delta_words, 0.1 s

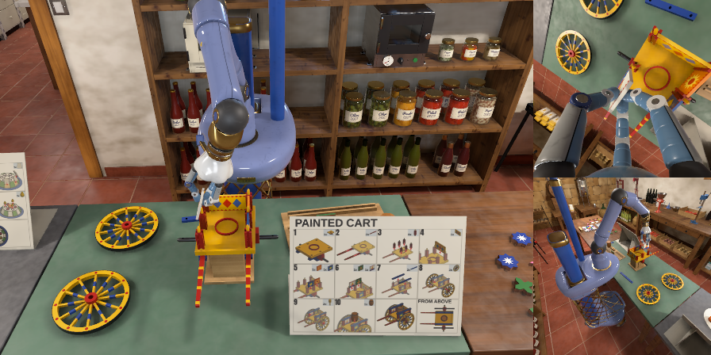R -170 651 790, -34 94 7, 94 34 2, 1, tips 0 -13 146, 5 4 146, -6 4 146. Base. Camera 937, -1 60 80, 100 2 0

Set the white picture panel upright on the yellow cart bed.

R left 1 down 5 near 1 ccw 1 open 3t500516491i484489487m517489487 B500500500
